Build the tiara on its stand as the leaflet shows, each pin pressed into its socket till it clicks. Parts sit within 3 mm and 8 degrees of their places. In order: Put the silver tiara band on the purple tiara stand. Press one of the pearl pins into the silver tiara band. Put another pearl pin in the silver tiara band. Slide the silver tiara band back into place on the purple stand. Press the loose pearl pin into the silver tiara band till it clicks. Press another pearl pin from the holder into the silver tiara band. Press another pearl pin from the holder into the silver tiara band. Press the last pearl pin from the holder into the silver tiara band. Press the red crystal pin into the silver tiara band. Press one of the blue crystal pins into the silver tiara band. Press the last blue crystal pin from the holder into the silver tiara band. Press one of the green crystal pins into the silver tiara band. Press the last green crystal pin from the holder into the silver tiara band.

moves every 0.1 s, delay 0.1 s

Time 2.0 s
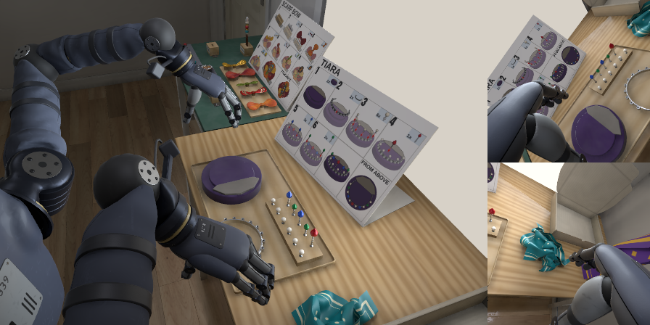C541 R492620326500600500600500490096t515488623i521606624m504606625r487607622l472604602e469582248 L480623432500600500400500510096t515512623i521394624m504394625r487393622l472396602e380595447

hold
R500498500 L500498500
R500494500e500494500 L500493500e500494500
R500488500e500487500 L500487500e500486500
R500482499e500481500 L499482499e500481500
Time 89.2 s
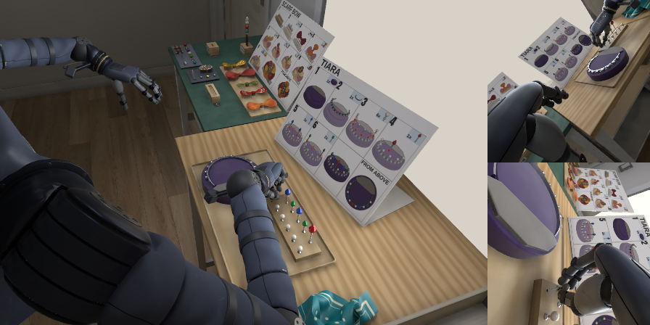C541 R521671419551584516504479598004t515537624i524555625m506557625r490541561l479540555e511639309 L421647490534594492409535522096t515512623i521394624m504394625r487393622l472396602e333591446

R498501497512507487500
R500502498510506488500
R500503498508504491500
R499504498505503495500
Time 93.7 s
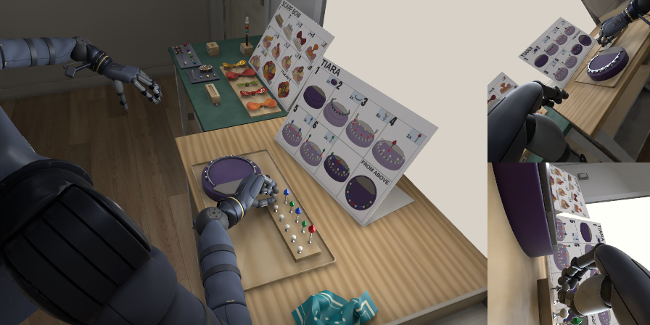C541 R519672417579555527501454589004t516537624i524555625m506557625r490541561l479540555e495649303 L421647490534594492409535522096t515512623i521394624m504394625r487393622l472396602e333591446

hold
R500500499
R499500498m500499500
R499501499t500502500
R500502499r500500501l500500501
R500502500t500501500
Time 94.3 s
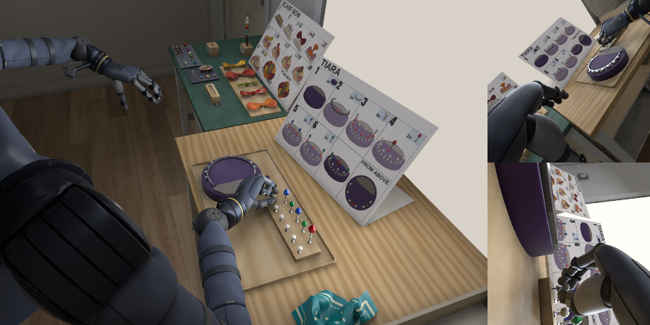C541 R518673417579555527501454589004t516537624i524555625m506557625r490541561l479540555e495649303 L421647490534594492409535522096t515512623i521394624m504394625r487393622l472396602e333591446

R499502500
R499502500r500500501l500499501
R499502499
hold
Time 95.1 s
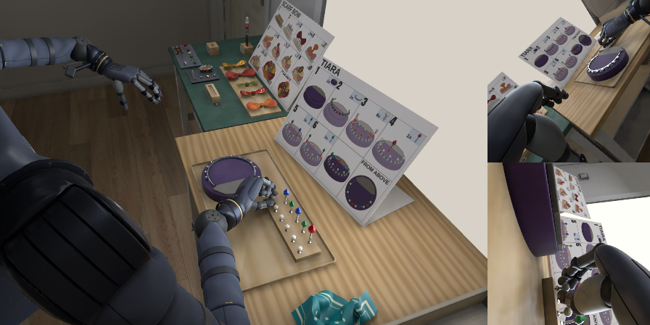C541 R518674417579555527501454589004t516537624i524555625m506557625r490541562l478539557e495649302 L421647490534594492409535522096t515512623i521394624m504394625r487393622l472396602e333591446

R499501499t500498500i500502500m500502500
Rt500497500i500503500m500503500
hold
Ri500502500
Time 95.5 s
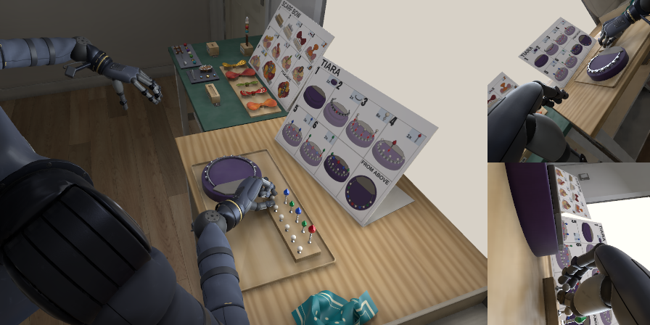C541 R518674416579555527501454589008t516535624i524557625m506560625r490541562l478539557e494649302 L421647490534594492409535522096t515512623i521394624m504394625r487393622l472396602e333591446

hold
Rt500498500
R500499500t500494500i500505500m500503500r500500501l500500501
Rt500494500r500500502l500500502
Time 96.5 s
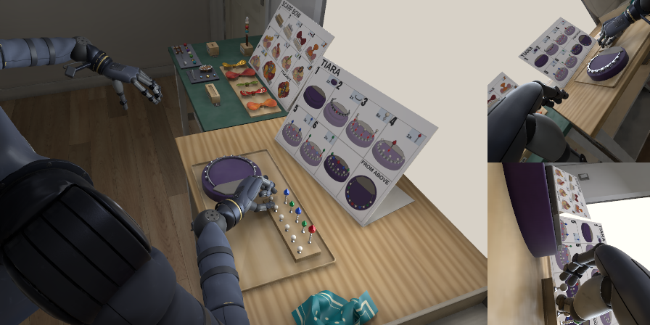C541 R517673416579555527501454589019t514529624i524563625m506563625r490540565l479539559e494649302 L421647490534594492409535522096t515512623i521394624m504394625r487393622l472396602e333591446

R501490499
R501487499499500501500t501501500
R500489500498499504500t500502500
R501491501496499509500t500505499i499499500m500499500
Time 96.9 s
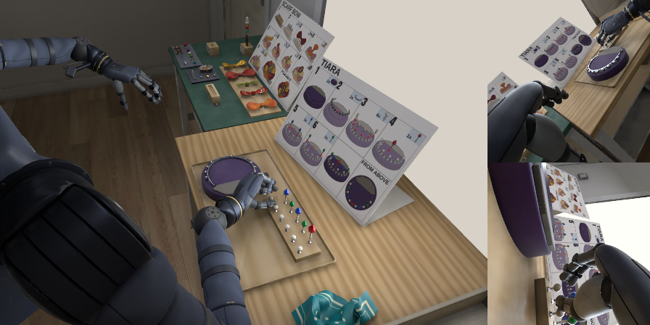C541 R518670416579556527501455589020t515528625i524563625m506563625r490540566l479539560e495649302 L421647490534594492409535522096t515512623i521394624m504394625r487393622l472396602e333591446

R501492501494499513500t500507498i499497499m500497499r500501498l500500498
R501494501492498515500t500501500i500499500m500499500r500500501l501500500
R501494501491498515500
R501494501492498515500t500498501l500500501
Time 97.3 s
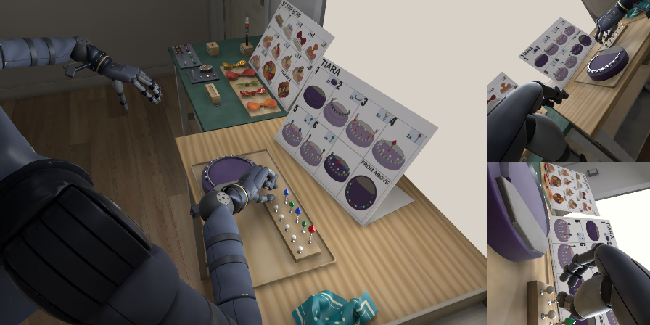C541 R518668416567570523507463593013t515533624i523561625m506561625r490540565l479539559e500646304 L421647490534594492409535522096t515512623i521394624m504394625r487393622l472396602e333591446

R501495501492498516500
R502495501492498516500
R502495501492498516500
R501496501491498516500
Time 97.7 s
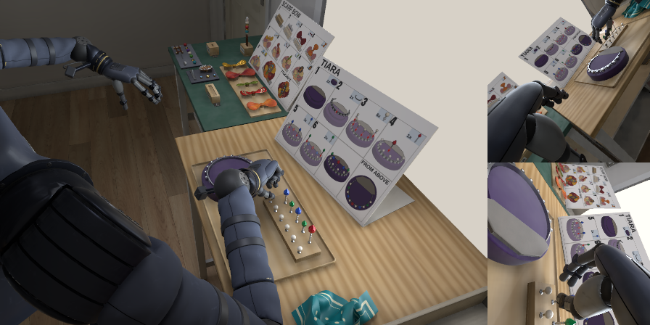C541 R517666417548586515511477597016t515531625i524562625m506562625r490540566l479539560e507642308 L421647490534594492409535522096t515512623i521394624m504394625r487393622l472396602e333591446

R501496501491498516500
R502497501493498514500e513488510
R502497501495499511500
R501498500497499507500
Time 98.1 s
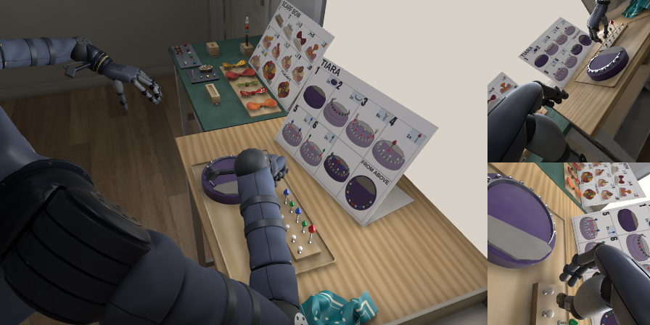C541 R517665417527596505511491599016t515531625i524562625m506562625r490540566l479539560e513637313 L421647490534594492409535522096t515512623i521394624m504394625r487393622l472396602e333591446

R499499500
hold
hold
hold
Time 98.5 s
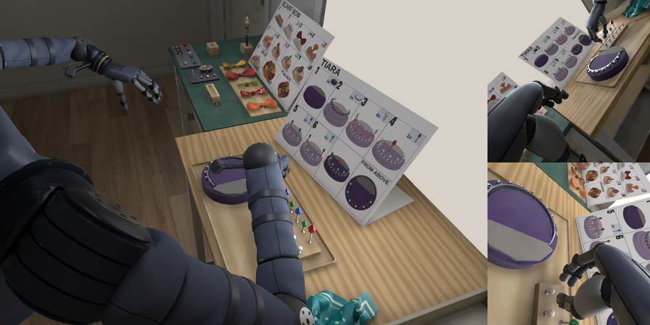C541 R517664417521598503511495599016t515531625i524562625m506562625r490540566l479539560e514636314 L421647490534594492409535522096t515512623i521394624m504394625r487393622l472396602e333591446

R500506500
R500511500
R500515499
R500516499
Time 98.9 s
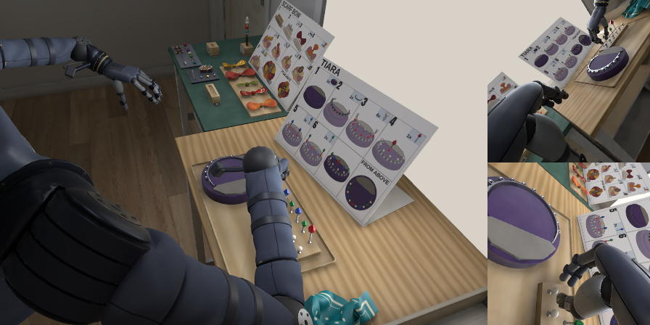C541 R517667417521598503511495599016t515531625i524562625m506562625r490540566l479539560e513636313 L421647490534594492409535522096t515512623i521394624m504394625r487393622l472396602e333591446

R500514500
R500509500
R500504500
hold
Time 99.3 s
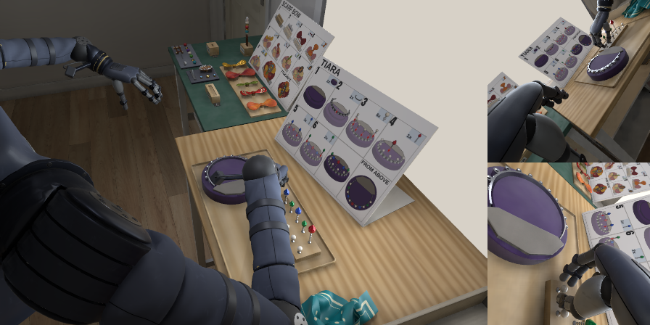C541 R517673417521598503511495599016t515531625i524562625m506562625r490540566l479539560e512638312 L421647490534594492409535522096t515512623i521394624m504394625r487393622l472396602e333591446

hold
Rt500506500i500495500m500495500
hold
Ri500495500m500495500
Rt500504498i499498499m500498499r500500499l500500499
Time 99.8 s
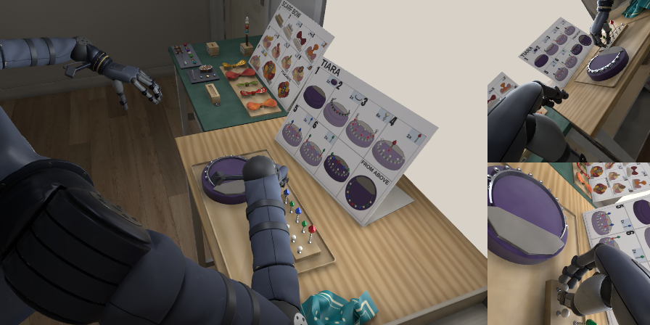C541 R517673417521598503511494599007t515536625i524558625m506558625r490540566l479539560e512638312 L421647490534594492409535522096t515512623i521394624m504394625r487393622l472396602e333591446

Rt501506498i499497499m500498499r500500497l500500497
Ri499498499
Rm500498499r500500497l501500497
Rt500505499i500497499r500500497l501501498
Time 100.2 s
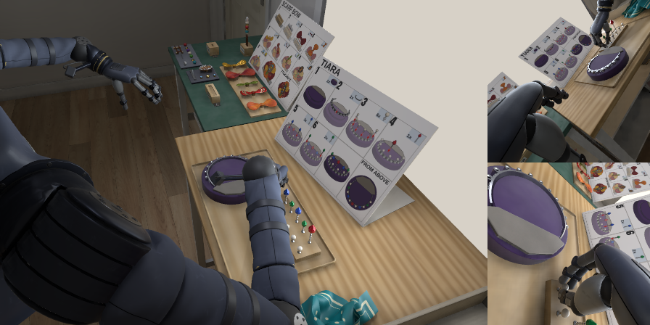C541 R517673417521598503511494599005t515537624i523557625m506557625r491540564l479539557e512638312 L421647490534594492409535522096t515512623i521394624m504394625r487393622l472396602e333591446

Rl500501498
Rr499501498l500501498
hold
R500497500
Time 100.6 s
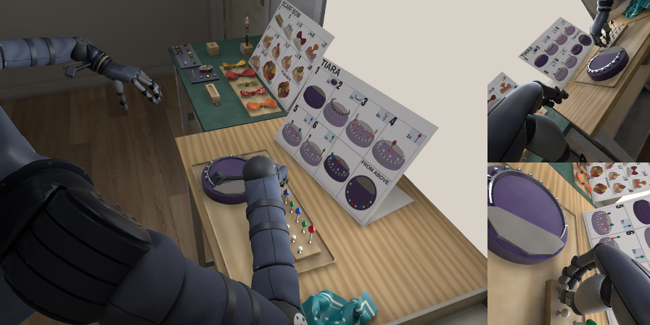C541 R517673417521598503511495599004t515538624i524557625m507557625r490540561l479540554e512638312 L421647490534594492409535522096t515512623i521394624m504394625r487393622l472396602e333591446

R500491500r500501498
R494485502
R483481506
R471481511501500501500
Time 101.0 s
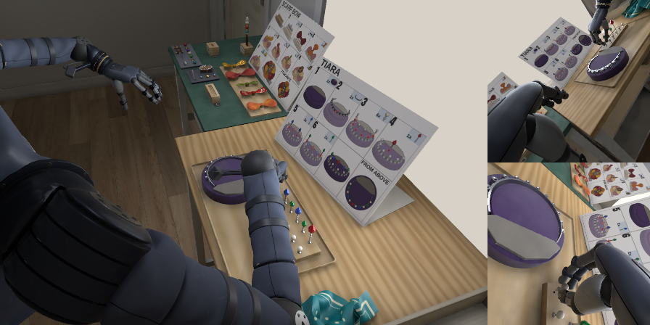C541 R515668417521598503511494599004t515538624i524557625m507557625r490541559l479541554e512637313 L421647490533594492409535522096t515512623i521394624m504394625r487393622l472396602e333591446

R461484515
R456487517501500501500
R454489518501500502500
R455492517502500502500
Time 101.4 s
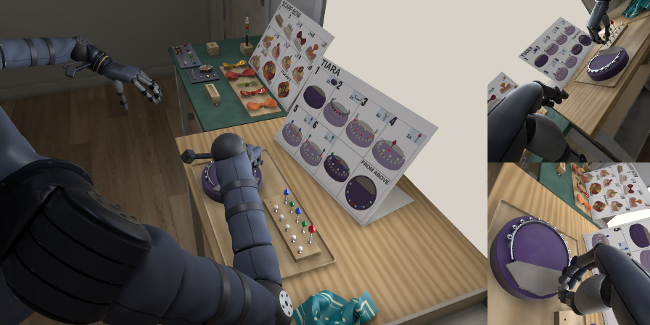C541 R498662424519598505511493599004t515538624i524557625m507557625r490541559l479541554e507639322 L421647490533594492409535522096t515512623i521394624m504394625r487393622l472396602e333591446

R456494516502500502500
R460497515
R466499513501500501500
R475502509e489501511
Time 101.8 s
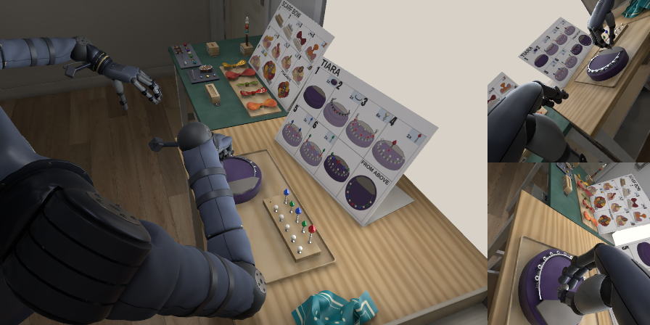C541 R480660431517598507511491599004t515538624i524557625m507557625r490541559l479541554e497642333 L421647490533594492409535522096t515512623i521394624m504394625r487393622l472396602e333591446

R485505505
R493505503501500501500
R497504501
R499503500
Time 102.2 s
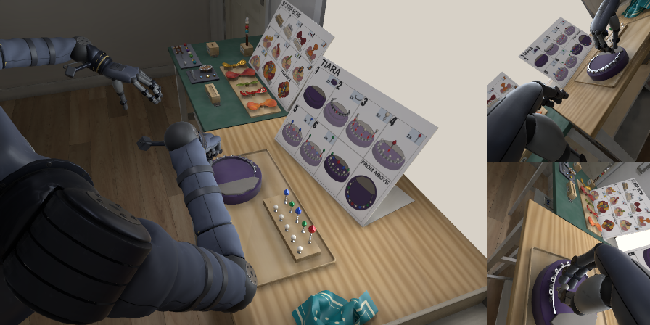C541 R474661434516598508511490599004t515538624i524557625m507557625r490541559l479541554e493643336 L421647490534594492409535522096t515512623i521394624m504394625r487393622l472396602e333591446

R500502500
hold
hold
R500503499499500500500
R500505498
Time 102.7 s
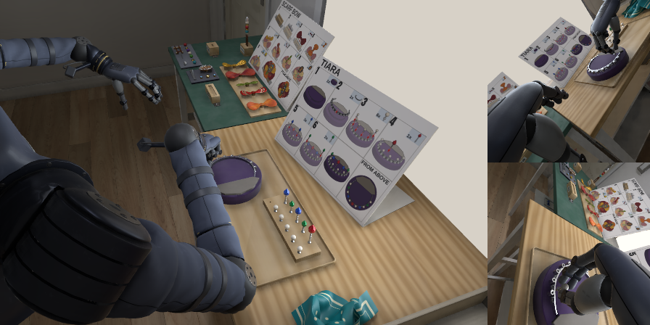C541 R474662434516598508511490599004t515538624i524557625m507557625r490541559l479541554e493643336 L421647490534594492409535522096t515512623i521394624m504394625r487393622l472396602e333591446

R500505499
R501504500
R501504500
R501504500
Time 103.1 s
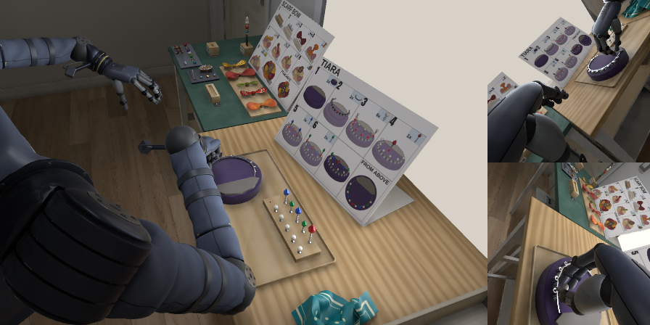C541 R474664434516598507511491599004t515538624i524557625m507557625r490541559l479541554e493643335 L421647490534594492409535522096t515512623i521394624m504394625r487393622l472396602e333591446

hold
hold
hold
R500502500t501508497i499496499m499496498l500500499
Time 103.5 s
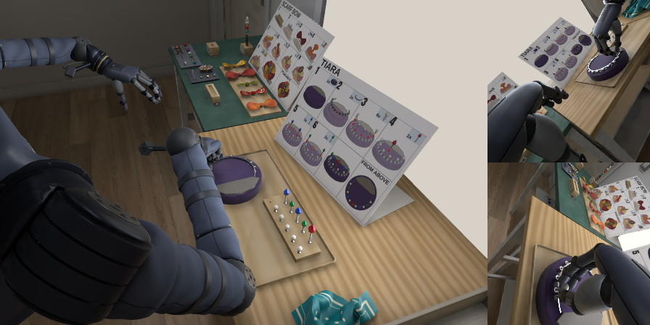C541 R474665434516598507511491599004t515538624i524557625m507557625r490541559l479541554e493643335 L421647490534594492409535522096t515512623i521394624m504394625r487393622l472396602e333591446

Rt501507498r500501499
Rt500502500i500499500m500499500r500500499
R500500500t500498500i500501500m501501500r500500501l500500501
Rt500497500i500503500m501503500r500500501
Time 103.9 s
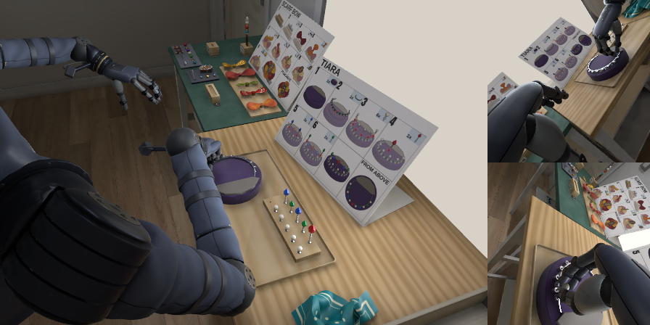C541 R474665434516598507511491599003t515538624i524556625m506557625r490542558l478541553e493643335 L421647490534594492409535522096t515512623i521394624m504394625r487393622l472396602e333591446

R500499500499500501500t500496500i500504500m500504500
R501495501498499504500
R502492502496499506500i500501500m500500501r500499501l501500501
R502492502496500507500m500499500r500500502l500500502
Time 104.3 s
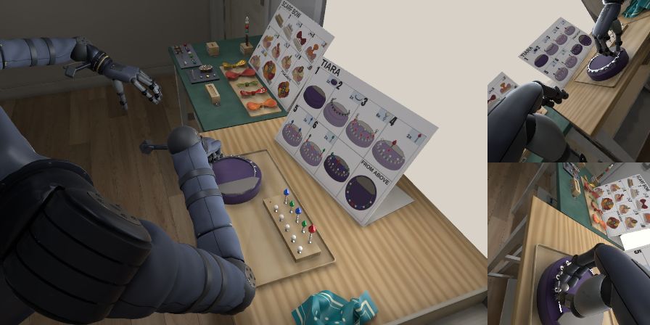C541 R474664434513599506511493599011t515534624i524560625m506561625r490542559l478541554e493643335 L421647490534594492409535522096t515512623i521394624m504394625r487393622l472396602e333591446

R502494501497500506500r500500503l500500503
R501497500498500503500r500501503
Rr500500502
Rr500500502l500500501
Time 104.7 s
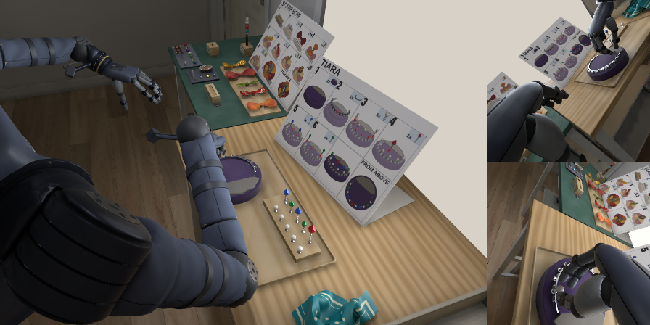C541 R474662434505600501511498599011t515534624i524560625m506560625r490542562l478540557e494641338 L421647490534594492409535522096t515512623i521394624m504394625r487393622l472396602e333591446

Rt500504500i500496500m500497500r500498503l501499503
Rt500505500m500496500
Rt500505500i500495500m500496500
Rt500505500i499495500m500496500
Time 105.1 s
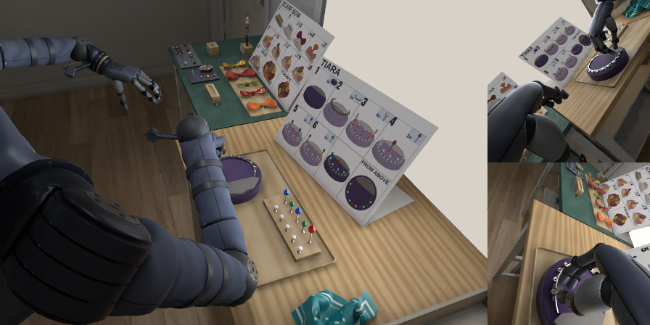C541 R474662434505600501511499599004t515537624i524557625m506557625r490540566l479539560e494641338 L421647490534594492409535522096t515512623i521394624m504394625r487393622l472396602e333591446

Rt500504500i499495500m500496500
Rt500504500i500495500m500496500
Rt500503499i500498499m500499499
Rt501508497i499496498m500497498r500501498l500500498
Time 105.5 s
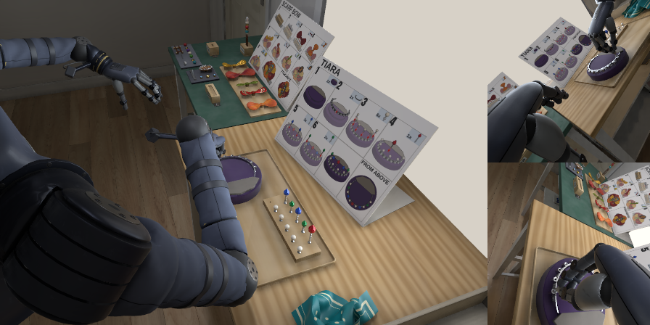C541 R474662434505600501511499599000t515541625i524552626m506552625r490540566l479539560e494641338 L421647490534594492409535522096t515512623i521394624m504394625r487393622l472396602e333591446

Rt501512496i498494498m499495498r500500497l500500497
Rt501511496r500500497
Rr500500497l501500497
Rr500500497
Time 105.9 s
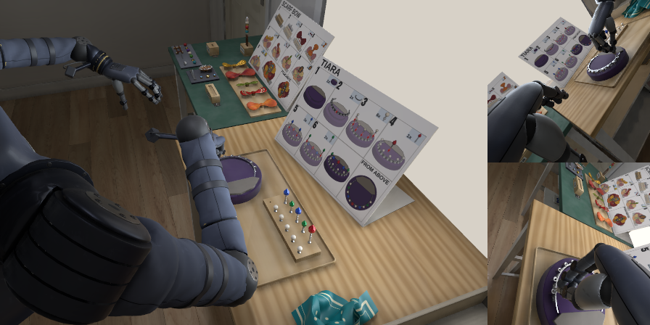C541 R474662434505600501511499599000t515544624i523551626m506551625r490540563l479540557e494641338 L421647490534594492409535522096t515512623i521394624m504394625r487393622l472396602e333591446

R500500499r500500497l501500498
R499501498m500496498r500500497l500500498
R499503498l500500498
R500504499r500501497l500500498
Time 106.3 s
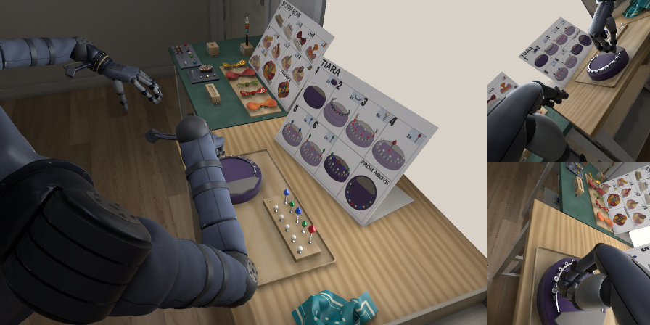C541 R474662434505600501511499599000t515544624i523551626m506551625r490540559l479540554e494642338 L421647490534594492409535522096t515512623i521394624m504394625r487393622l472396602e333591446

R501504500l500501498
R500504499t501508497i499496498
R500504499t501509497r499501499l500501499
Rl500501499
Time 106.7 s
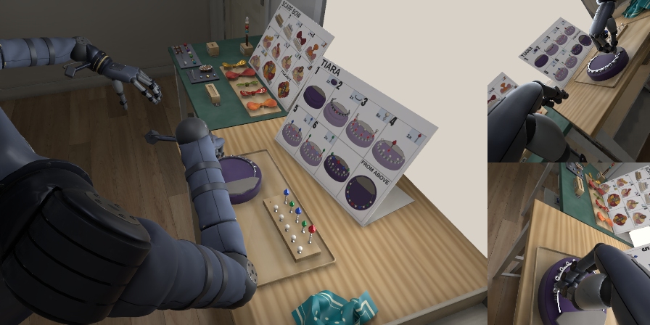C541 R474663434505600501511498599000t515544623i523550625m506551624r491541557l479541552e493642337 L421647490534594492409535522096t515512623i521394624m504394625r487393622l472396602e333591446

Rr499501499
Rr500502499l500501499
hold
R501505500
R501506499
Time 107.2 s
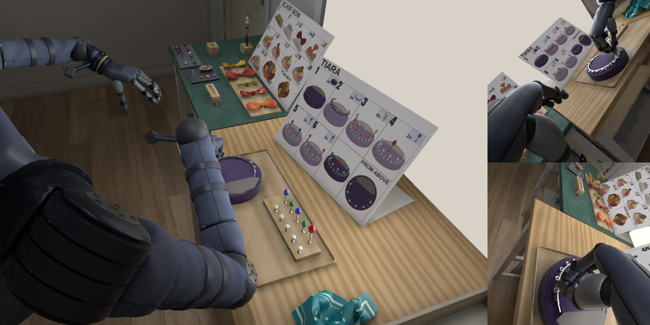C541 R474663434505600501511498599000t515545624i523550625m506551624r490543556l478542551e493642337 L421647490534594492409535522096t515512623i521394624m504394625r487393622l472396602e333591446

R500507499
R500507499
R501508499
R501509499
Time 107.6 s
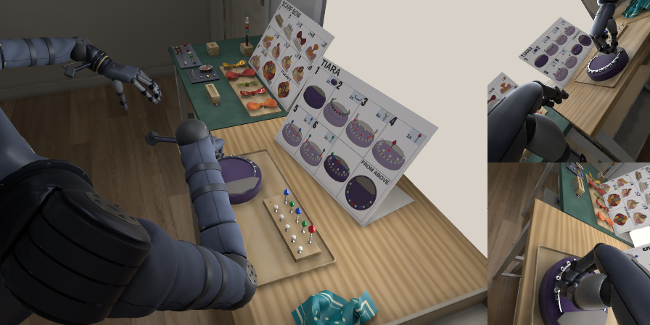C541 R474664434505600502511498599000t515545623i523550625m506551624r490543556l478542551e493642337 L421647490534594492409535522096t515512623i521394624m504394625r487393622l472396602e333591446

hold
hold
R501502500
R501500501
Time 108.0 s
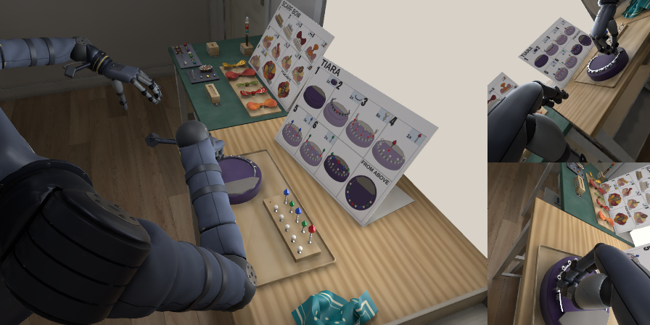C541 R474664434505600502511498599000t515545623i523550625m506551624r490543556l478542551e493642336 L421647490534594492409535522096t515512623i521394624m504394625r487393622l472396602e333591446

R501497501t501503498i499499499m500499499r500499502l500499501
R501495500t500493500i501507500m500506500r500498506l501498505
R502492499t500484502i502513501m501512501r500498509l501497508
R505490497500500499500i501511501r500498508
